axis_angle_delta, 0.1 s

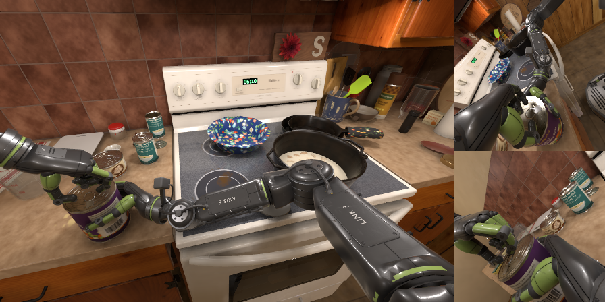R 463 224 78, -18 98 -5, 98 18 2, 96, tips 16 -12 123, 22 113 121, 5 99 127, -11 101 123, -28 105 101. L 449 214 125, 1 -1 -100, -26 97 -1, 20, tips 17 -23 107, 17 -72 108, 6 -43 74, -10 -40 66, -22 -39 59. Camera 108 -18 450, 79 -19 -58, -23 -97 0

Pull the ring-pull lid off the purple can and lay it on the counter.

right position: 0.0 0.1 0.0; rotation: -0.97 -0.20 0.11 0.4; gripper: 8.7; thumb: -0.5 2.3 0.2; index: -0.1 -3.2 0.8; middle: 0.0 -2.2 -0.2; ring: 0.0 -0.5 0.1
left position: 0.0 0.0 0.0; gripper: 2.0; thumb: 0.0 0.0 0.0; index: 0.0 0.1 0.0; middle: 0.0 0.0 0.0; ring: 0.0 0.0 0.0; little: 0.0 0.0 0.0
